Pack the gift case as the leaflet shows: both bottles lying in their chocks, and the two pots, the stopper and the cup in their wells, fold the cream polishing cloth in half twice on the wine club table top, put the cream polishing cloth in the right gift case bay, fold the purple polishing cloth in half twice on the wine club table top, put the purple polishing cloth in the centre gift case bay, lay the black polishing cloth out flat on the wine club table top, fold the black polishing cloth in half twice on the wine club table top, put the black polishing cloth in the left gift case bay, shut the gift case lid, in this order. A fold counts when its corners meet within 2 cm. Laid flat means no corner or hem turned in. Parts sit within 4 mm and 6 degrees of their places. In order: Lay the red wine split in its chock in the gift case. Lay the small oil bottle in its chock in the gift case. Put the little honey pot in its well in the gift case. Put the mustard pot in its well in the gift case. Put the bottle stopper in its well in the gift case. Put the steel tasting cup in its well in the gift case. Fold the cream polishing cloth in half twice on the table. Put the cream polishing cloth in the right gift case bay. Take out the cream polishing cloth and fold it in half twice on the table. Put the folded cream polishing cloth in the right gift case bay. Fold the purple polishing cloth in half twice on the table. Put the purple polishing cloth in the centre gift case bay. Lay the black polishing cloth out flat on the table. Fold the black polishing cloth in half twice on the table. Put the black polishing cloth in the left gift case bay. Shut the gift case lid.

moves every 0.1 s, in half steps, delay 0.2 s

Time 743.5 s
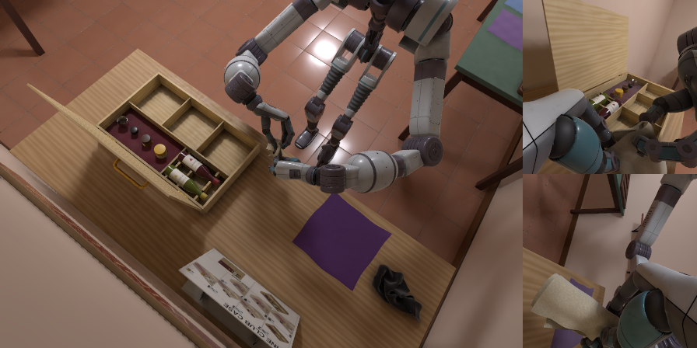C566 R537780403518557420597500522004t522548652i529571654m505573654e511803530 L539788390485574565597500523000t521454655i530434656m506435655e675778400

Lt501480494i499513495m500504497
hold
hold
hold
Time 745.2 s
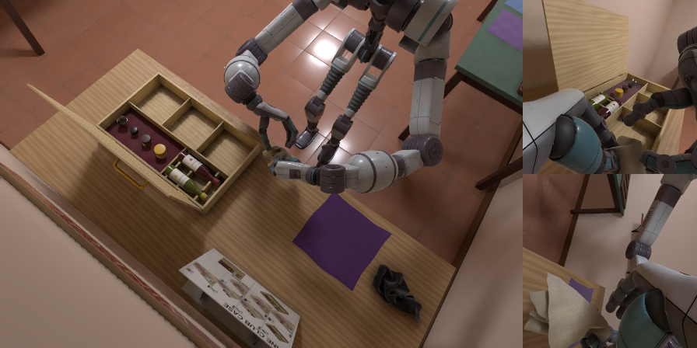C566 R537780403518557420597500522055t521520653i529595654m506596654e511803530 L539788390485574565597500523000t521453655i530434656m505436655e675778400

hold
hold
hold
hold
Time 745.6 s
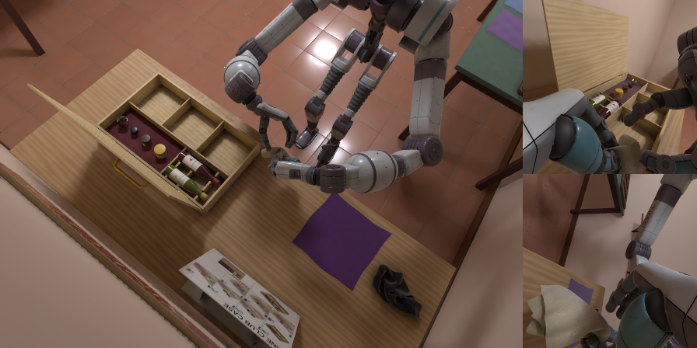C566 R537780403518557420597500522055t521520653i529595654m506596654e511803530 L539788390485574565597500523000t521453655i530434656m505436655e675778400

hold
hold
hold
hold
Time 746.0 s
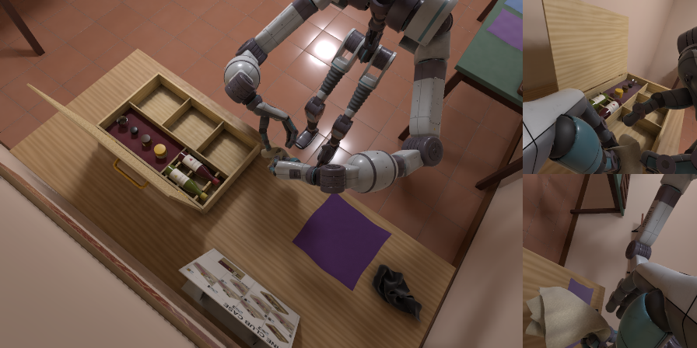C566 R537780403518557420597500522055t521520653i529595654m506596654e511803530 L539788390485574565597500523000t521453655i530434656m505436655e675778400

R500496503
R500490503
R499480506
R500472507
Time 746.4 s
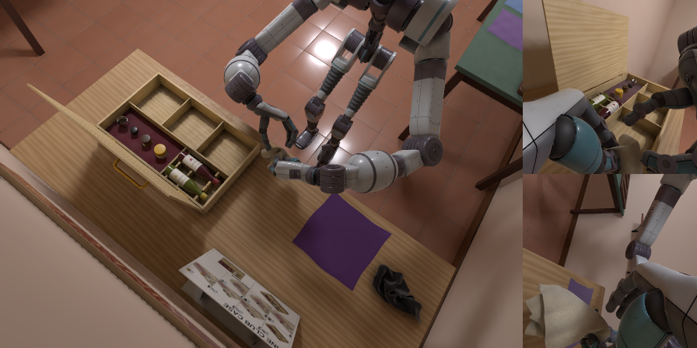C566 R537779403518557420597500522055t521520653i529595654m506596654e511803531 L539788390485574565597500523000t521453655i530434656m505436655e675778400

R500468510
R498468511503500500500
R497470512508500501500
R496470515514500502500
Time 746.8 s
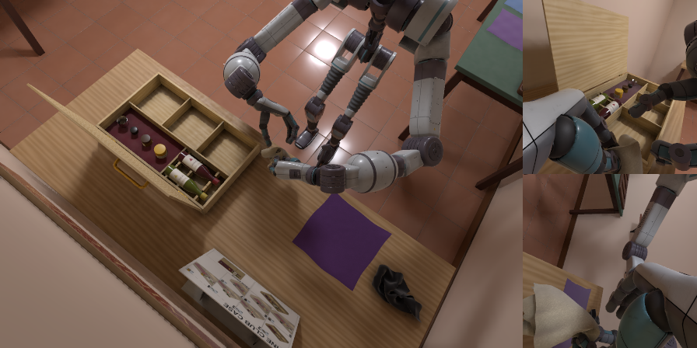C566 R537774405518557420597500522055t521520653i529595654m506596654e509801530 L539788390485574565597500523000t521453655i530434656m505436655e675778400

R495472516518498504500
R495472516519498506500
R495476514516500505500
R497482512512500503500
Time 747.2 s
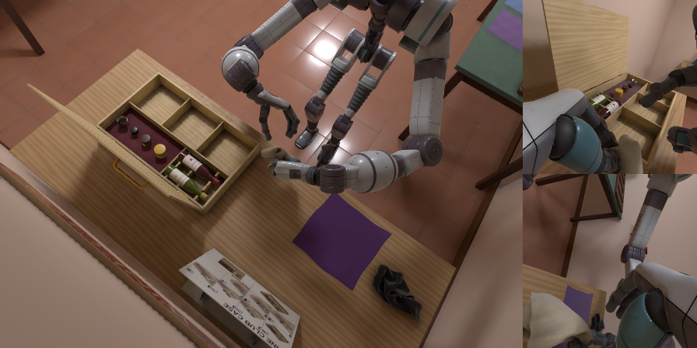C566 R536768408517565426597500523055t521520653i529595654m506596654e506796528 L539788390485574565597500523000t521453655i530434656m505436655e675778400

R499490508507500500500
hold
hold
hold
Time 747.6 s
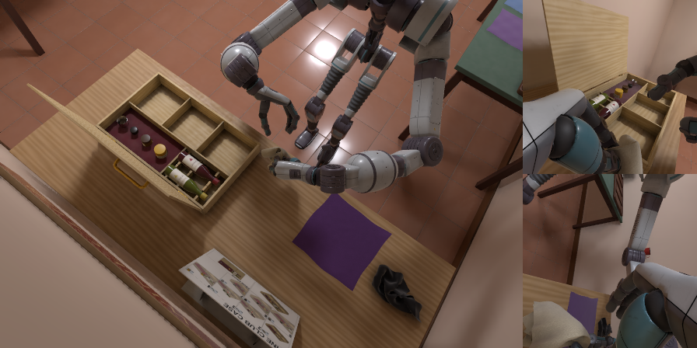C566 R535765410516571431597500523055t521520653i529595654m506596654e503790526 L539788390485574565597500523000t521453655i530434656m505436655e675778400

L500500500
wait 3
R500502503 L500498500494500499500
R501506504t500501500m500499500 L502494499487500499500
R502508506 L500490497480500497500
R502508509497500500500i500499500 L500490497478500494500
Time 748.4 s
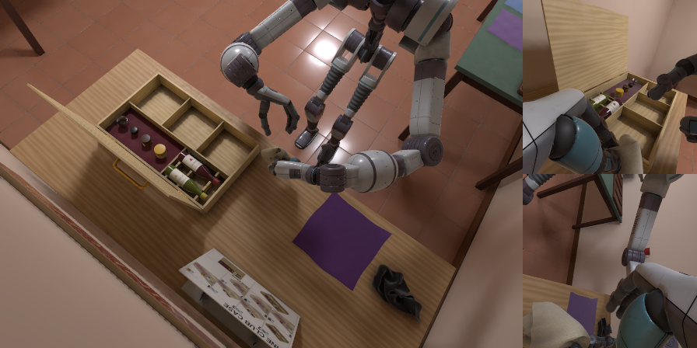C566 R535766411516571431597500523055t521520653i529595654m506596654e503790526 L539788390485576563597500523000t521453655i530434656m505436655e675777400

R503508510 L502488499475500493500
R501510512t500501500m500499500 L503490498475500493500
R502510509497500500500 L503490498476500495500e509470488
R502510509t500501500 L502490496476500495500
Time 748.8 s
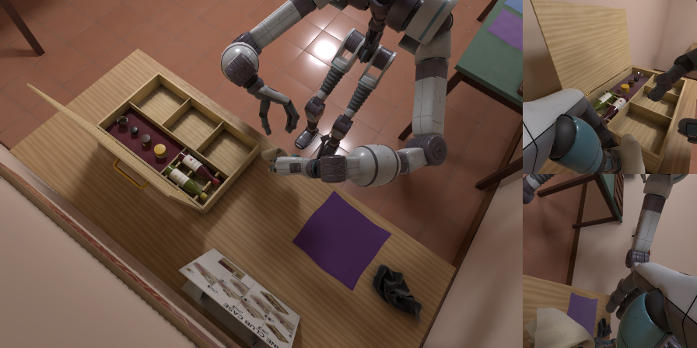C566 R535767412516570430597500523054t521521653i529595654m506595654e503792528 L540786389488586550597500523000t521453655i530434656m505436655e676773398

R500510510t500503500i500499500m500499500 L503490498475500493500
R500508510t500501500 L502490499475500493500
R499508508497500500500t500503500m500499500 L502492499476500495500
R500510507t500501500 L502490499476500495500
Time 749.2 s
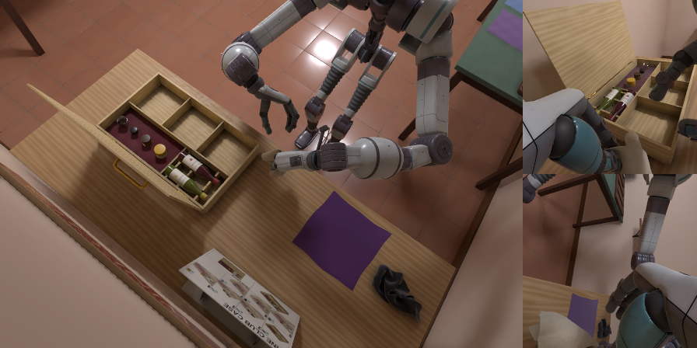C566 R536769414516569429597500522051t521523653i529594654m506594654e503794531 L541785388492593535597500523000t521453655i530434656m505436655e677768396

R502510509497500500500i500499500 L503492498475500493500
R502510509m500499500 L502492499474500495500
R502510509499500498500 L500490497476500495500
R503510510497500500500 L502492499476500495500
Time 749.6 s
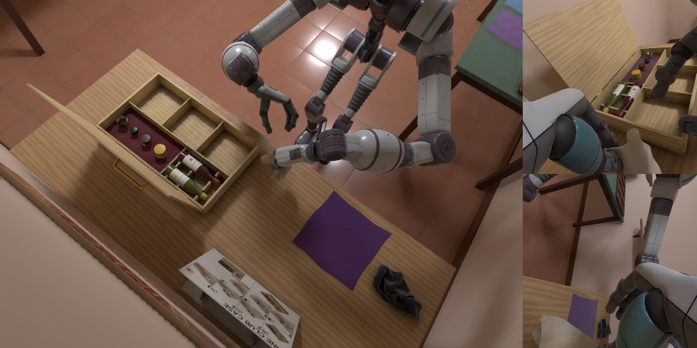C566 R536771416516567428597500522049t521524653i529593654m506593654e504796534 L541783386496598518597500523000t521453655i530434656m505436655e677764395

R503510510497500500500i500499500 L503492498475500493500
R502510509t500501500m500499500 L502492499475500493500
R500508507499500498500t500502499 L502490499476500495500
R499508508497500500500t500506499i500498500m500498500 L502492499476500495500
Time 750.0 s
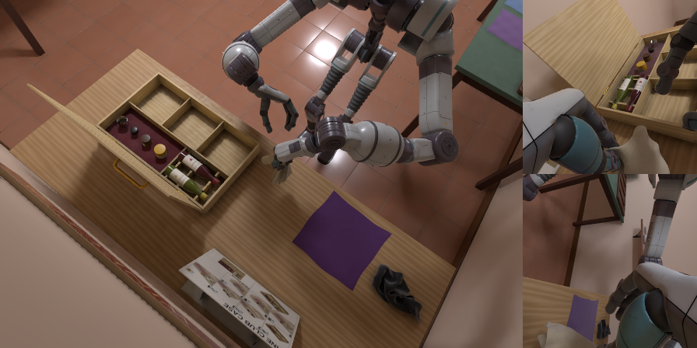C566 R536773418517566427597500522048t521524653i529592654m506592654e504799537 L542782385500600501597500523000t521453655i530434656m505436655e677760394

R499508508497500500500t500501500i500501500m500501500 L503492498475500493500
R502508509t500503500i500499500m500499500 L502492499475500493500
R500508507t500497500m500500501 L500494500482500496500
R501506504t500498500m500499500 L500496500488500497500
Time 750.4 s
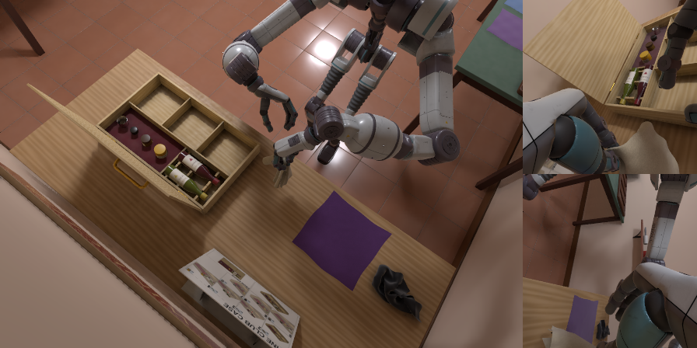C566 R536775419517565426597500522044t522527653i529592654m506591654e505800539 L542780384503599484597500523000t521453655i530434656m505436655e676757393

hold
hold
R500500500
hold
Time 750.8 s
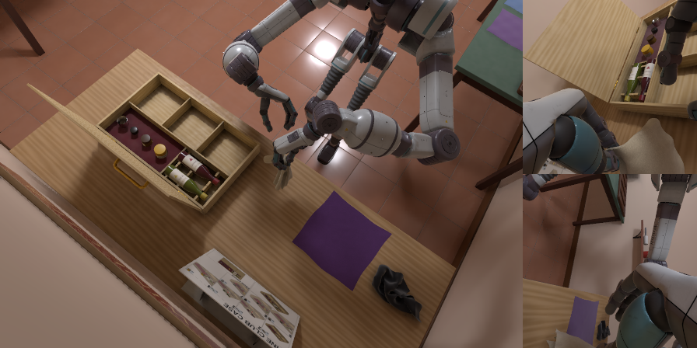C566 R536776420517565426597500522045t521525653i529591654m506590654e505801540 L542779384505597476597500523000t521453655i530434656m505436655e675755393

hold
hold
hold
hold
hold
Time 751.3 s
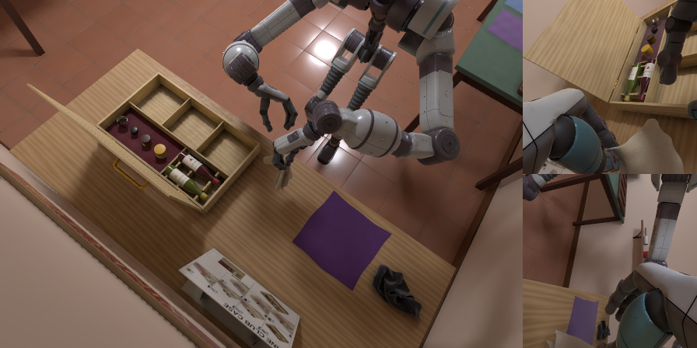C566 R536776420517565426597500522045t521525653i529591654m506590654e505801540 L542779384505597477597500523000t521453655i530434656m505436655e675755393

hold
hold
R503502498 L501500502500506500500
R504502495 L501500502500514500500
R506504491500498500500 L501500502500522500500
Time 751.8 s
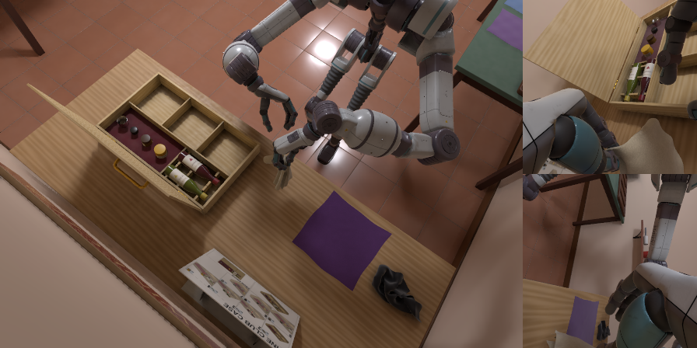C566 R536776420517565426597500522045t521525653i529591654m506590654e505801540 L542779384505597477597500523000t521453655i530434656m505436655e675755393

R507504490 L501500502500526500500e513494498
R507506490500498500500 L500500503500526500500
R506506491500498500500 L500500503500526500500
R505506489500496500500 L501500504501528502500
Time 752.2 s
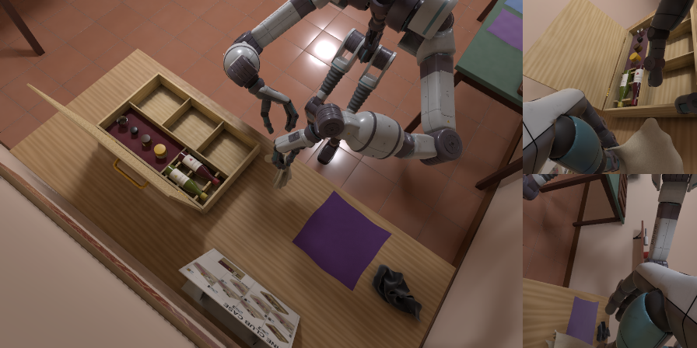C566 R538776418518565426597500523045t521525653i529591654m506590654e505801539 L542779384502597476600500507000t521453655i530434656m505436655e677755393

R505506489 L502500503501528502500
R507504490500498500500 L501500502500528500500
R510504490 L501500502500528500500
R507504490500498500500 L500500503502526499500
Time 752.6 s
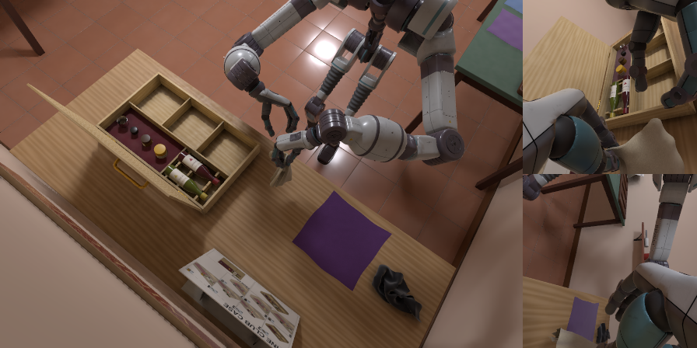C566 R539778416519565427597500525045t521525653i529591654m506590654e506801537 L542779385496597476599501487000t521453655i530434656m505436655e679755392

R506506488 L501502504502526499500
R505506489500498500500 L500500503500528500500
R506506491503498500500 L501500502500528500500
R506504491 L501498502500526500500
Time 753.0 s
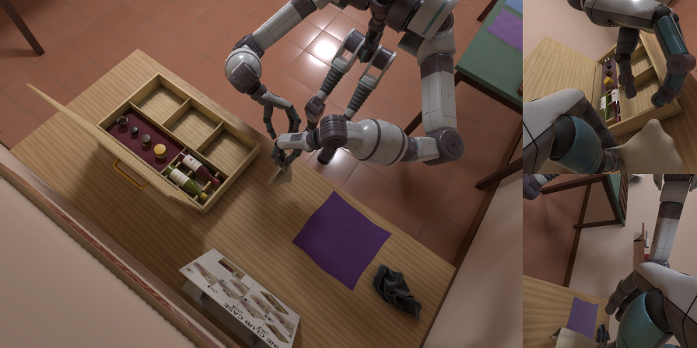C566 R540779414520565427596500526045t521525653i529591654m506590654e507801535 L542779386492597477595500468000t521453655i530434656m505436655e678756393

R507504490500498500500 L501500502502526499500
R509506488500496500500 L500502503502528499500e490496500
R507506490 L500500503502528499500
R507506490 L501500502500528500500
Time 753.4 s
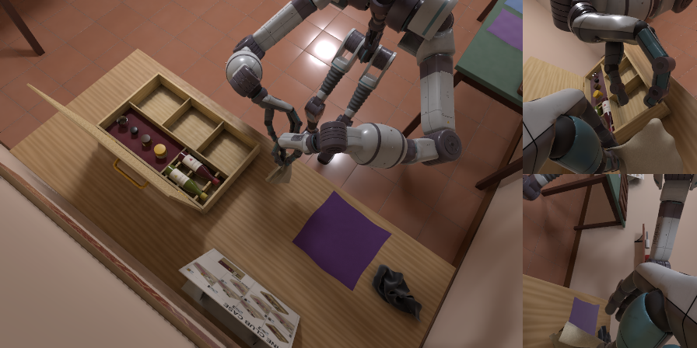C566 R542780412521566428596500528045t521525653i529591654m506590654e508801533 L542779386488597479587500451000t521453655i530434656m505436655e677756393

R506508491500498500500 L501502502500526500500
R507506490 L502500503500526500500
R507504490500498500500 L501498502502526499500
R507504492 L500500503502522499500
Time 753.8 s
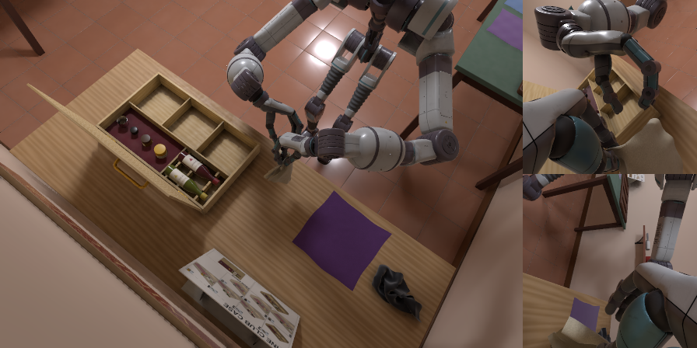C566 R543781410523566428595500530045t521525653i529591654m506590654e509801531 L542779387483597482576500434000t521453655i530434656m505436655e675756393

R502504493 L498500501500514500500
L500500500499506498500
hold
hold
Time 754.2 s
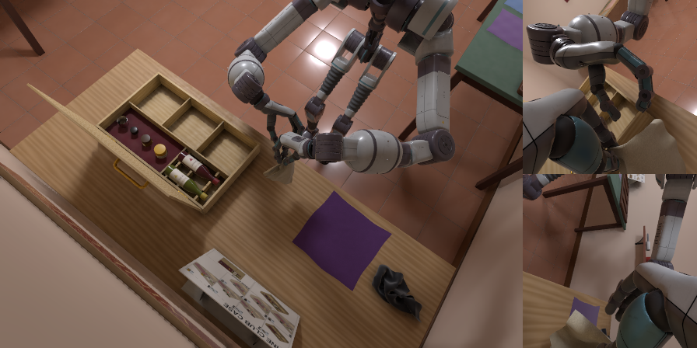C566 R544782408523566429595500530045t521525653i529591654m506590654e510801529 L542779387481597484566501425000t521453655i530434656m505436655e671757393

hold
hold
hold
hold
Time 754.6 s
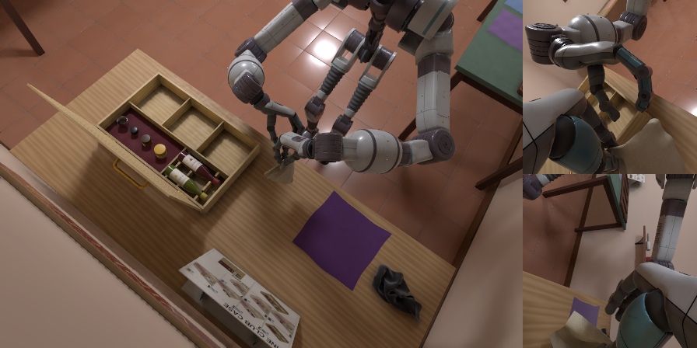C566 R544782408523566428595500530045t521525653i529591654m506590654e510801529 L542779387482597484566500425000t521453655i530434656m505436655e671756393

hold
hold
hold
hold
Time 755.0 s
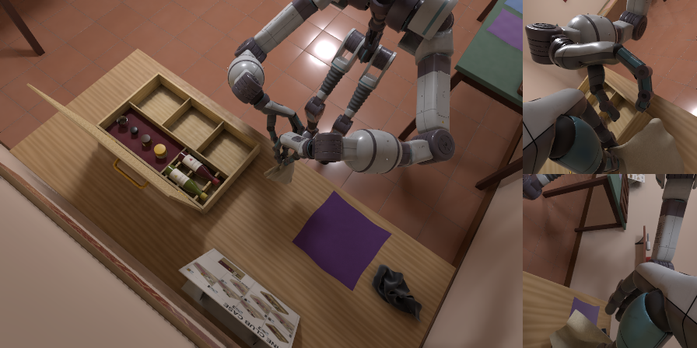C566 R544782408523566428595500530045t521525653i529591654m506590654e510801529 L542779387482597484566500425000t521453655i530434656m505436655e671756393

hold
hold
R505506496501498502500t500501500m500498500
R507512492t500504500i501496500m500497500
R511518487503498500500m500496500
